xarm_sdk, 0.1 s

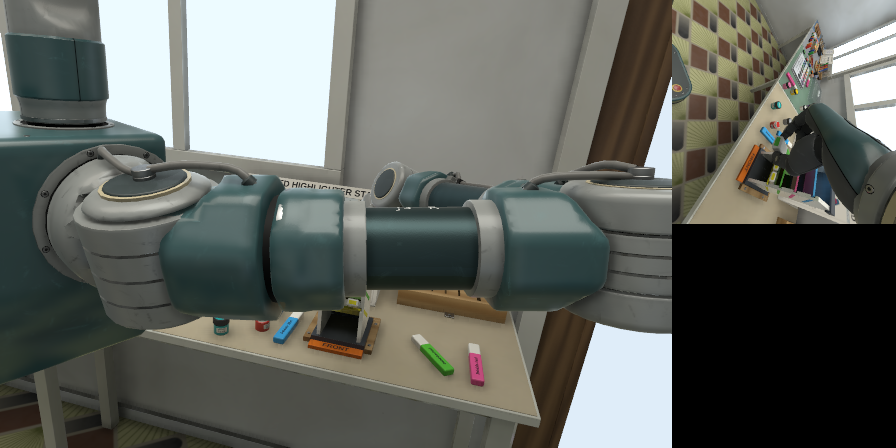R 418 -22 214, 34 20 -92, -51 86 0, 10, tips 15 29 124, 15 63 125, 7 45 63, -10 43 56, -22 42 51. Base. Camera -78 -471 542, 70 64 -32, 69 -72 8
arm.set_servo_cartesian([418.5, -22.0, 214.0, -179.9, 23.5, -149.4])
arm.set_gripper_position(87)
arm.move_thumb(15.5, 29.2, 124.0)
arm.move_index(15.2, 63.3, 125.1)
arm.move_middle(6.7, 44.8, 63.0)
arm.move_ring(-10.5, 43.1, 55.7)
arm.move_little(-22.1, 42.1, 50.5)
base.move(0.0, 0.0, 0.0)

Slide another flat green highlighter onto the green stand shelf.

arm.set_servo_cartesian([440.4, -10.9, 208.1, -180.0, 22.9, -149.0])
arm.set_gripper_position(0)
arm.move_thumb(17.3, 49.5, 118.0)
arm.move_index(18.7, 42.7, 117.7)
arm.move_ring(-10.2, 42.5, 55.9)
arm.move_little(-21.6, 41.7, 50.9)
base.move(0.0, 0.3, 0.0)
